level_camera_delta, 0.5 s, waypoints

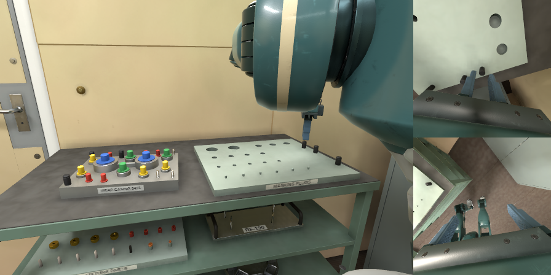R 583 44 437, 0 100 0, 94 0 -35, 110. L 362 225 767, 0 100 0, 36 0 93, 28. Base. Camera 292, 0 29 96, 100 1 0

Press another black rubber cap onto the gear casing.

R500500500 L498527500500500500485 B500500500
